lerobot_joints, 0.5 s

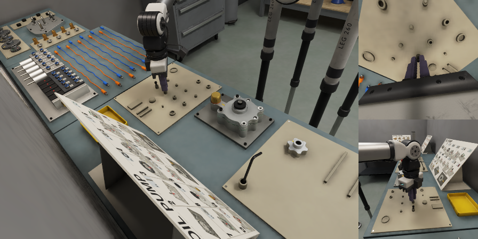R joints 70 92 -94 113 -90 86 -107, 683 -106 33, 0 0 -100, 49 87 0, 9. Torso joints 579. Base. Camera 923 521 527, -28 -65 -71, -85 51 -13
{"j1.pos": 69.8, "j2.pos": 91.8, "j3.pos": -93.8, "j4.pos": 113.1, "j5.pos": -89.9, "j6.pos": 85.8, "j7.pos": -107.2, "grip.pos": 8, "t1.pos": 579.4, "forward.pos": 0.0, "left.pos": 0.0, "turn_left.pos": 0.0}

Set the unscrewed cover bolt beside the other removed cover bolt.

{"j1.pos": 69.8, "j2.pos": 91.9, "j3.pos": -93.8, "j4.pos": 113.1, "j5.pos": -89.8, "j6.pos": 85.8, "j7.pos": -107.2, "grip.pos": 21, "t1.pos": 579.3, "forward.pos": 0.0, "left.pos": 0.0, "turn_left.pos": 0.0}
